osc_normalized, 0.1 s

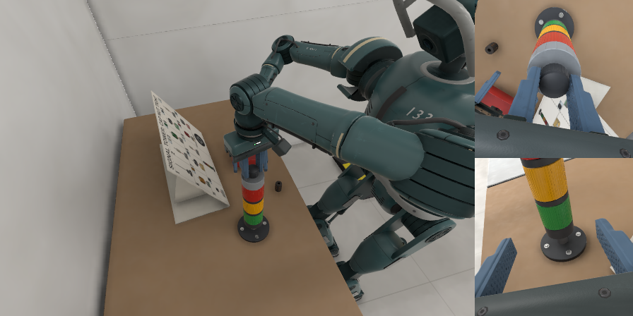R 439 -121 150, 21 93 -29, 98 -22 1, 85. L 468 5 293, -1 0 -100, 97 25 0, 29. Base. Camera 571 388 757, -12 -67 -73, -97 23 -5

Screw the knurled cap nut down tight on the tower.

[0.000, 0.000, 0.000, 0.000, 0.000, 0.000, -0.54, 0.000, 0.000, 0.000, 0.000, 0.000, -0.267, 0.66, 0.000, 0.000, 0.000]
